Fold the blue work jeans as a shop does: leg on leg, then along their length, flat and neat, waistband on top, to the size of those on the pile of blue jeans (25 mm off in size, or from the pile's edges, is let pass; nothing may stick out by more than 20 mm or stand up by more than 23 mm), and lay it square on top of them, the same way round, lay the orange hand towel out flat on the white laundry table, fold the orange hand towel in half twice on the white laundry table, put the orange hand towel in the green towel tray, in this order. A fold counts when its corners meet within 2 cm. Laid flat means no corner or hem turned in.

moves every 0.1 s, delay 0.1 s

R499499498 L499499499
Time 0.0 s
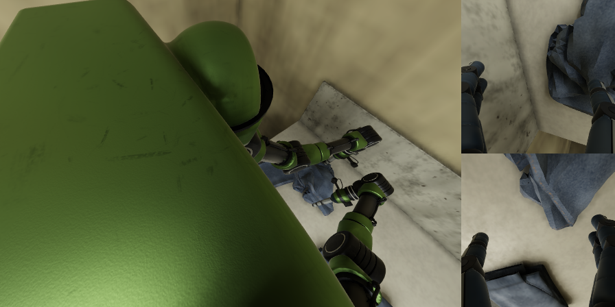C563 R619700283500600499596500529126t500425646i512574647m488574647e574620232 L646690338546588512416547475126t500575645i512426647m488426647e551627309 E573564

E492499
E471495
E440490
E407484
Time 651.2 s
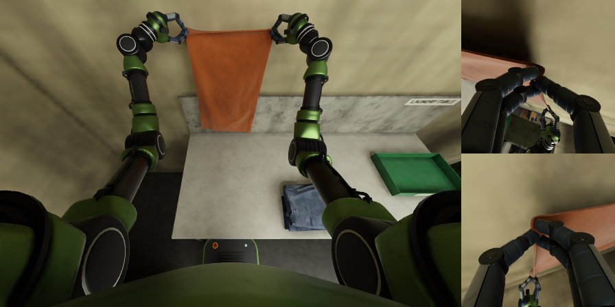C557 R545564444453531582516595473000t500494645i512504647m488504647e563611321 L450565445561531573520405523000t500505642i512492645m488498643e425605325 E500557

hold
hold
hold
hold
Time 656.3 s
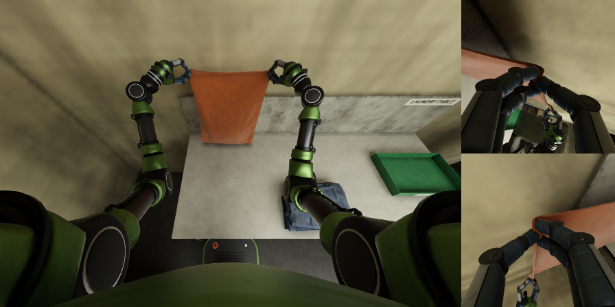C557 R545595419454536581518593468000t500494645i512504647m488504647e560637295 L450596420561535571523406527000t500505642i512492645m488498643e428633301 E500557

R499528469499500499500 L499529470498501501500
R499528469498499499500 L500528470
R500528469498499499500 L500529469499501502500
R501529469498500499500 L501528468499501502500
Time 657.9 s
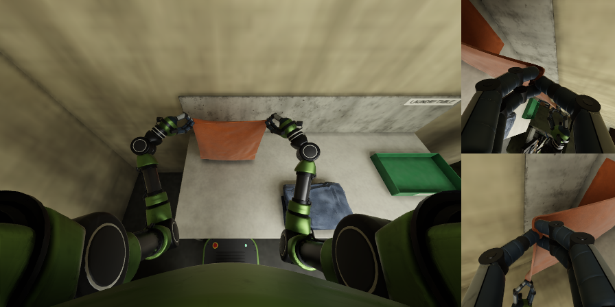C557 R544633381456543579522590462000t500494645i512504647m488504647e552653250 L450635381561543567529410531000t500505642i512492645m488498643e435652260 E500557

R500529470 L500529469498501501500
R501528469499500499500 L501528469
R501528469499500499500 L501528469498500501500
R500525471 L500525471499500501500
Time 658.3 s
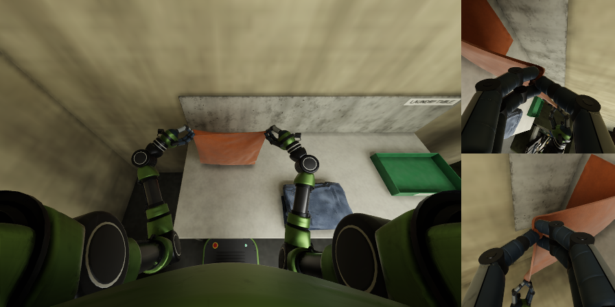C557 R544643371456545577523589461000t500494645i512504647m488504647e550653240 L450644371561544566530410532000t500505642i512492645m488498643e439653250 E500557

R500522475499500500500 L500521474499500501500
R500517481499500500500 L500517480499501501500
R500513486 L500513486
R500507491 L500508492
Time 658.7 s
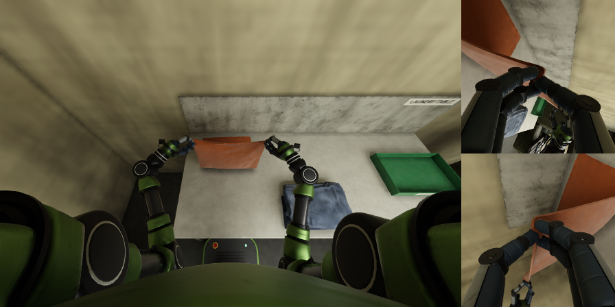C557 R544651363456546577523589460000t500494645i512504647m488504647e547653231 L450652363560546565531411533000t500505642i512492645m488498643e442653242 E500557

R500504495499500500500 L500504496
hold
hold
hold
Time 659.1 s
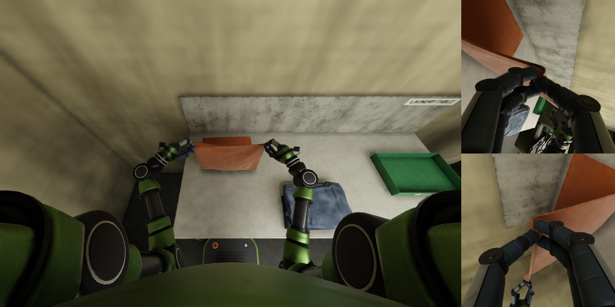C557 R544653361456547577523588459000t500494645i512504647m488504647e546652229 L450654361561546565532411534000t500505642i512492645m488498643e442653241 E500557

hold
R501499499
R501499500 L500499500
R501499501 L500499501 B498500500
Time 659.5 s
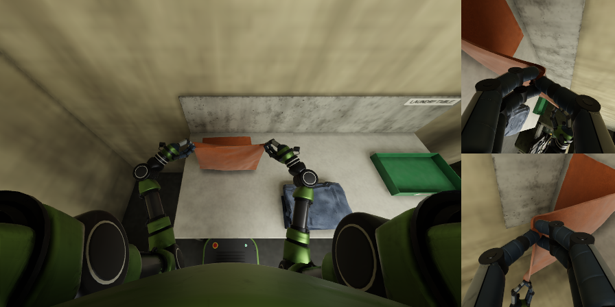C557 R544653361456547577523588459000t500494645i512504647m488504647e546652229 L450654361561546565532411534000t500505642i512492645m488498643e442653241 E500557

R500499502 L500499502 B497500500
R500499502 L499499502 B496500500
R500499503 L499499503 B495500500
R500499505 L500499506 B494500500
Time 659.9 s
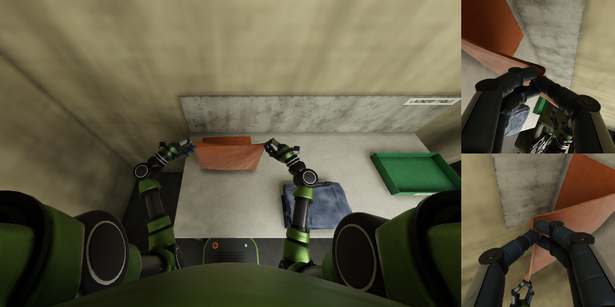C557 R544653362456547577523588459000t500494645i512504647m488504647e546652230 L450654362561546565532411534000t500505642i512492645m488498643e442653241 E500557

R500499507 L500499507 B493500500
R500499508 L500499509 B492500500
R501500510 L500500509 B492500500
R501499510 L500499510 B491500500
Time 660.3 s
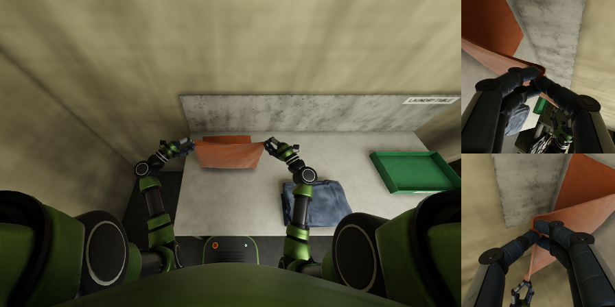C557 R544653364456547577523588459000t500494645i512504647m488504647e547653232 L450654364561546565532411534000t500505642i512492645m488498643e441653243 E500557

R501499512 L500499511 B490500500
R500499512 L500499513 B489500500
R500499513 L500499513 B488500500
R500499514 L499499514 B487500500
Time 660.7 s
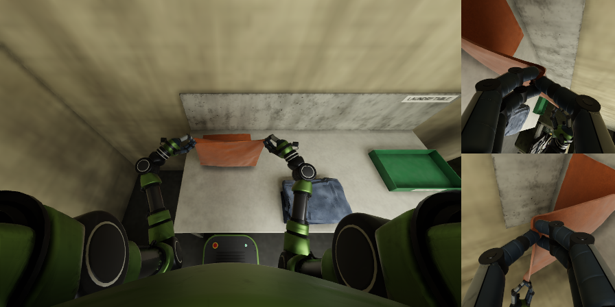C557 R544653368456547577523588459000t500494645i512504647m488504647e549653236 L450654368561546564532411534000t500505642i512492645m488498643e440653247 E500557

R500499515 L499499515 B487500500
R500499516 L500499516 B486500500
R500500517 L500499518 B485500500
R501499518 L500499518 B485500499
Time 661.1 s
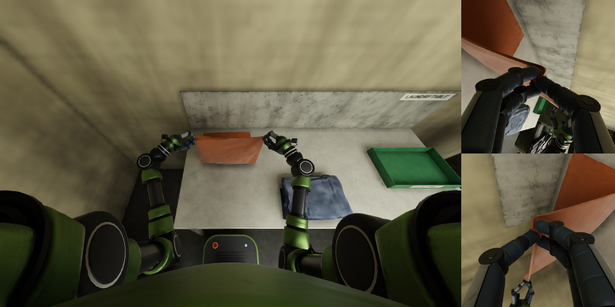C557 R544653374456547577523588459000t500494645i512504647m488504647e550653241 L450654374561546565532411534000t500505642i512492645m488498643e438653252 E500557

R501499518 L500499518 B485500499
R501498519 L500499519 B484500500
R500499520 L500499520 B483500500
R500498520 L500498520 B483500500
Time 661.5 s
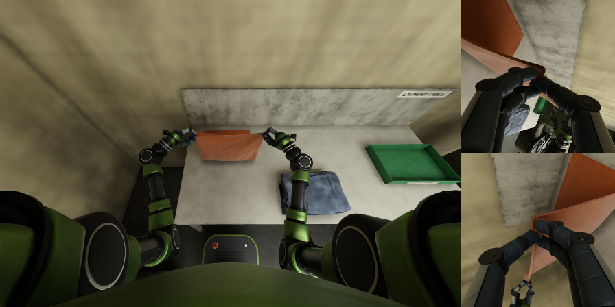C557 R544653380456547577523588459000t500494645i512504647m488504647e552653246 L450654380561546565532411534000t500505642i512492645m488498643e436653257 E500557

R500499520 L500499520 B483500500
R500499521 L500499520 B483500500
R500499521 L499499521 B483500500
R501499521 L499499521 B483500500
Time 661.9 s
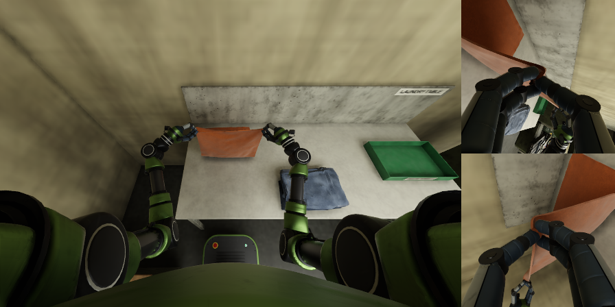C557 R544653387456547577523588459000t500494645i512504647m488504647e553653253 L450654387561546564532411534000t500505642i512492645m488498643e435651263 E500557

R501499522 L500498522 B482500500
R501499522 L500499521 B482500500
R500499521 L500499521 B482500500
R500499521 L500499521 B482500500
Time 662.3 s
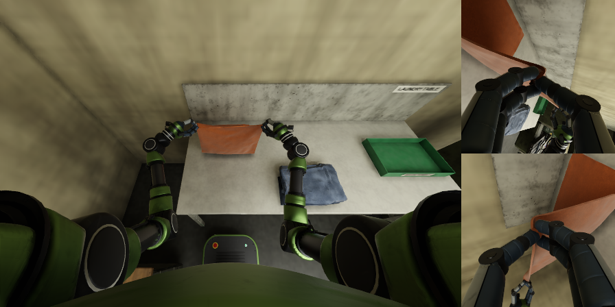C557 R544653394456547577523588459000t500494645i512504647m488504647e554652260 L450654394561546564532411534000t500505642i512492645m488498643e433650270 E500557

R500499521 L500499521 B482500500
R500498521 L500498521 B483500500
R501499521 L499499521 B483500500
R501499520 L500499521 B483500500
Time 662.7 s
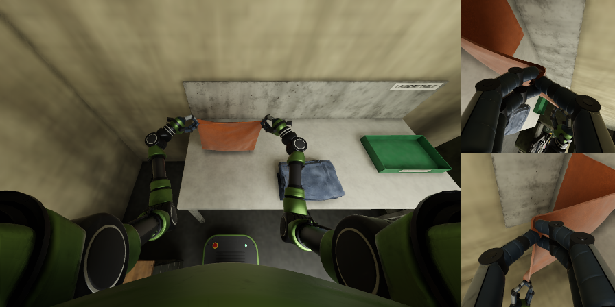C557 R544653402456547577523588459000t500494645i512504647m488504647e556650267 L450654402561546564532411534000t500505642i512492645m488498643e432648277 E500557

R501499520 L500499520 B484500499
R500499518 L500498519 B485500499
R500499519 L500498518 B485500500
R500499518 L500499518 B485500500
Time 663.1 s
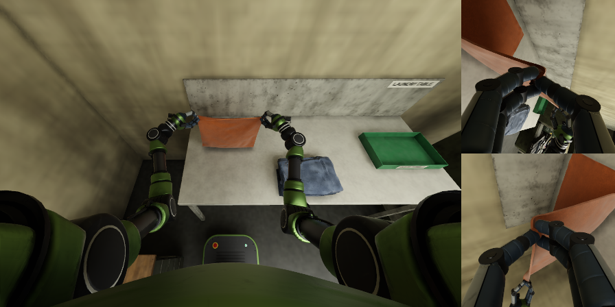C557 R545653409456547577523588459000t500494645i512504647m488504647e557648274 L450654409561546565532411534000t500505642i512492645m488498643e431645283 E500557

R500498517 L500499517 B485500500
R501498516 L500499516 B486500500
R500499515 L500499515 B487500500
R500499515 L500498515 B488500500
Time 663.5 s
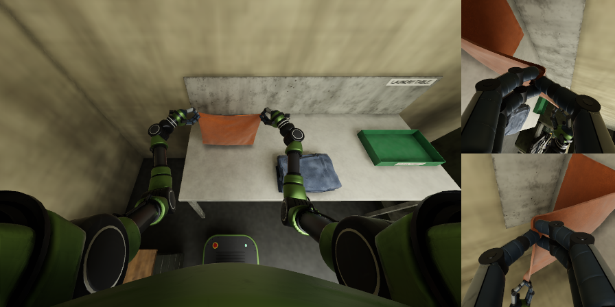C557 R545653415456547577523588459000t500494645i512504647m488504647e557646279 L450654415561546565532411534000t500505642i512492645m488498643e430642289 E500557

R500499515 L500499515 B488500500
R500499513 L499499513 B489500500
R501499512 L500499511 B490500500
R501498510 L500498510 B491500500
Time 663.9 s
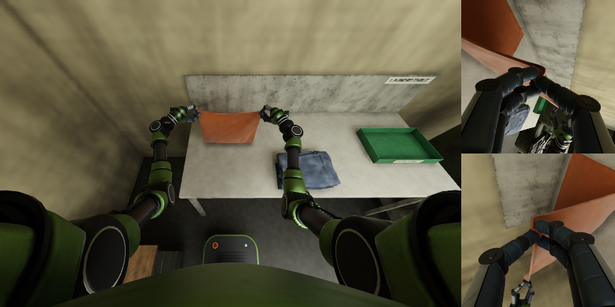C557 R545653420456547577523588459000t500494645i512504647m488504647e558644284 L450654420561546564532411534000t500505642i512492645m488498643e429639294 E500557

R501498510 L500499510 B492500500
R500499508 L500498509 B493500500
R500499507 L500499507 B493500500
R500499506 L500499506 B494500500
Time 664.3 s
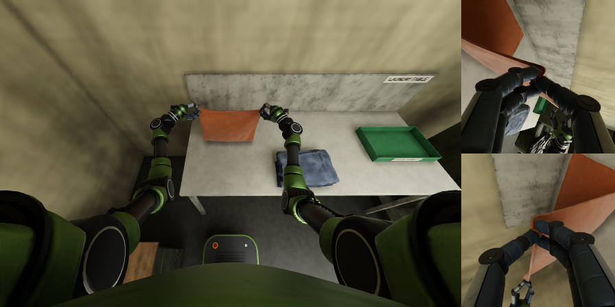C557 R545653424456547577523588459000t500494645i512504647m488504647e558642288 L450654424561546565532411534000t500505642i512492645m488498643e429636298 E500557

R500499504 L500499504 B496500500
R501498503 L500498503 B497500500
R501499503 L500499503 B497500500
hold
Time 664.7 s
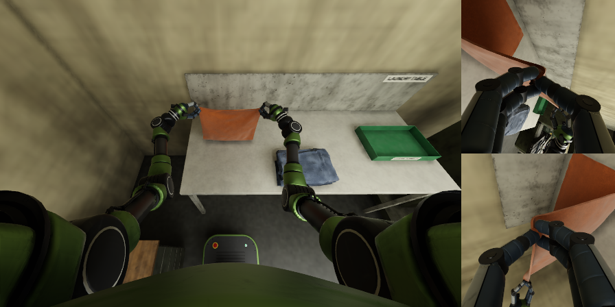C557 R545653426456547577523588459000t500494645i512504647m488504647e559641290 L450654426561546565532411534000t500505642i512492645m488498643e428635300 E500557

hold
R500499499 L500499499
hold
hold
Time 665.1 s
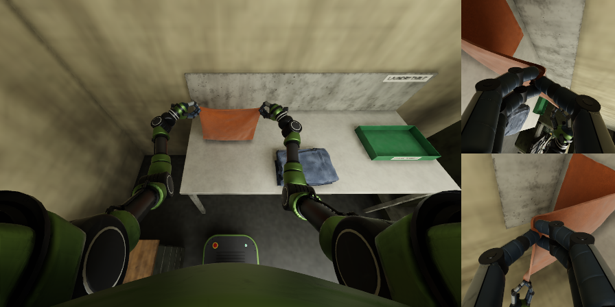C557 R545653426456547577523588459000t500494645i512504647m488504647e559640291 L450654427561546565532411534000t500505642i512492645m488498643e428634300 E500557

hold
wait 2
R500502495 L501502495
R500505492 L501505492
R500511487499500500500 L501511487499500501500
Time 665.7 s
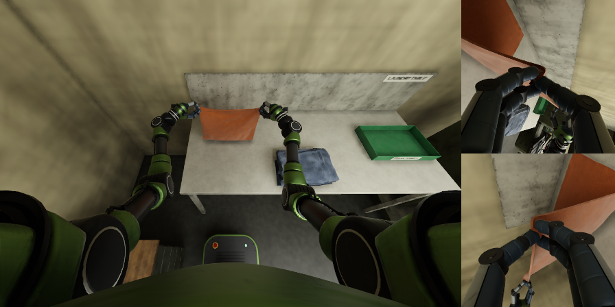C557 R545653426456547577523588459000t500494645i512504647m488504647e559640290 L451655426561546565532411534000t500505642i512492645m488498643e428634300 E500557

R501515483499500499500 L501515482
R500521477 L501521477
R500525472499500499500 L501524473499501501500
R500526470498499499500 L500527471499501501500
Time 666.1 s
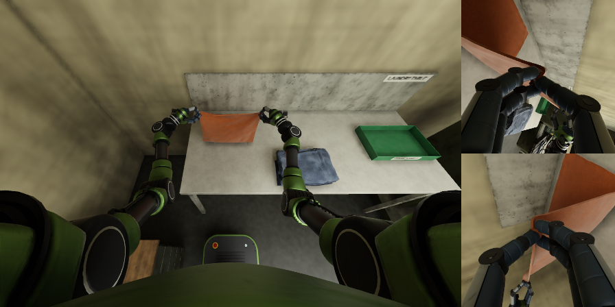C557 R545659421457548576524588458000t500494645i512504647m488504647e558643286 L451660421560548564533412535000t500505642i512492645m488498643e429637296 E500557

R500527471 L500528470498501502500
R500528471498499499500 L500529470
R499529470498500499500 L501529470498500502500
R500529469498500499500 L501529470
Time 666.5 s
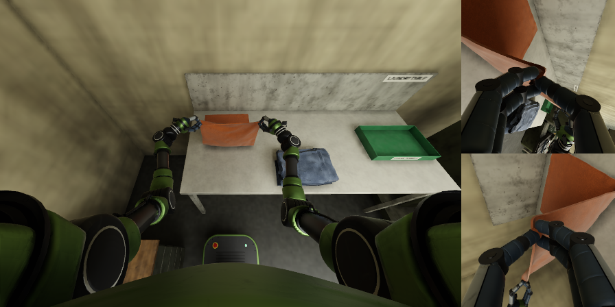C557 R545668412457550575525586456000t500494645i512504647m488504647e557647278 L451670412560550563535413536000t500505642i512492645m488498643e430642288 E500557

R500528469498500499500 L501528469499500501500
R501528469 L500528469499501501500
R501528470498499499500 L500528469498501502500
R501529470498499499500 L500528469
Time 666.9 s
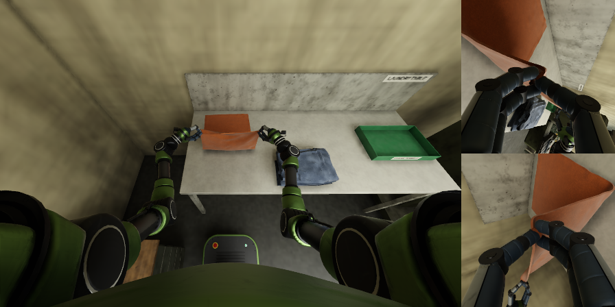C557 R544678402457552574526585455000t500494645i512504647m488504647e556650270 L451679402559552562536414537000t500505642i512492645m488498643e431646280 E500557

R501529471498499499500 L501529469498501502500
R501530471498500499500 L501529470
R501529471498500499500 L500529470499500502500
R500529470498500499500 L500530470498500501500
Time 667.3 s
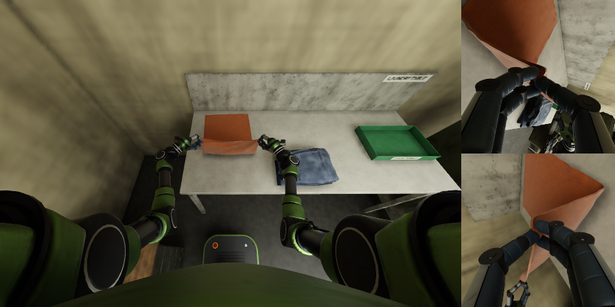C557 R545688393457554572527584453000t500494645i512504647m488504647e555651263 L451689393559554560538416539000t500505642i512492645m488498643e433649273 E500557

R500529469498500498500 L499529470498500502500
R500529469 L499529470
R500530469498499499500 L498529470498501502500
R500529469498499499500 L499529470
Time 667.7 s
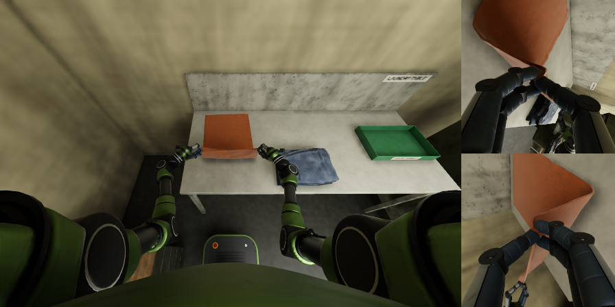C557 R544697383458557571529582451000t500494645i512504647m488504647e554653256 L450699383557556560539417540000t500505642i512492645m488498643e434651267 E500557

R500529469 L499529470498501502500
R500529470498500499500 L500529471
R501529470498500499500 L500529471
R500529470498500499500 L499529470498500501500
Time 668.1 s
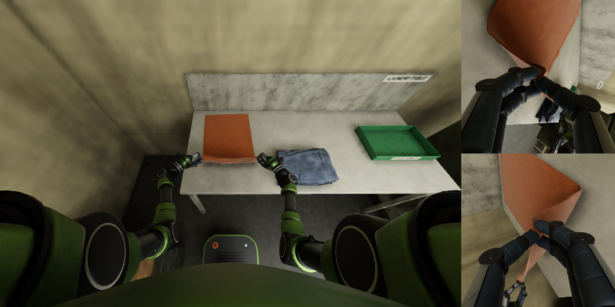C557 R544707374458559569530581450000t500494645i512504647m488504647e553653250 L450709374557558558541419541000t500505642i512492646m488498643e435652261 E500557

R500529469498500499500 L499529470498500502500
R499529469498500499500 L500529470
R499529469498499498500 L501529472498501502500i500513494
R499530469 L501529471
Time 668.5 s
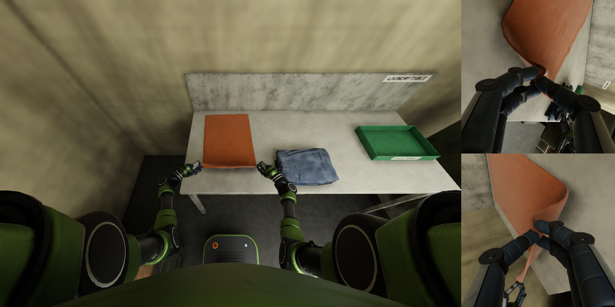C557 R544717364459561568531580448000t500494645i512504647m488504647e551653246 L450718365556560557542420542000t500505642i512492646m488498643e436653257 E500557

R499529469498499499500 L501530471498501502500
R500530469498500499500 L500530470
R501528470498500499500 L499529470499500502500
R501526473498500499500 L499526473
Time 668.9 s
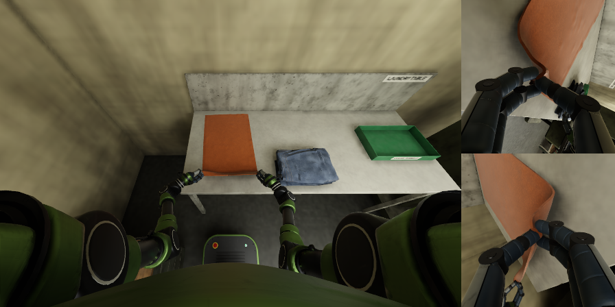C557 R544727354459562567532578447000t500494645i512504647m488504647e551654243 L450728355556562555544422543000t500505642i512492645m488498643e436653255 E500557

R501522477 L500522476498500501500
R501518481 L500518482
R501513486499500499500 L500514486
R501508491
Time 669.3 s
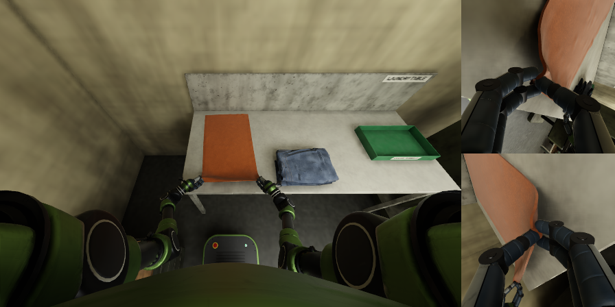C557 R544734347460564566533577446000t500494645i512504647m488504647e550653242 L449736348555563555545423545000t500505642i512492645m488498643e436653254 E500557

L500504495500500501500
hold
hold
L500499499
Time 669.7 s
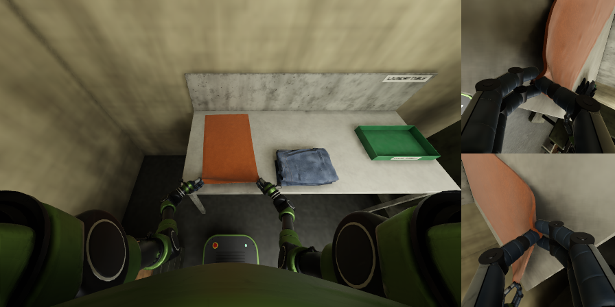C557 R544736346460564565534577445000t500494645i512504647m488504647e550653242 L449738347554564555545423545000t500505642i512492645m488498643e436653254 E500557

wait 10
R500501498499500500500 L500500498499500501500
R500502497498500499500 L500502496
R500504495497499498500 L500504494498501502500
R500505493496499497500 L500506493497501503500
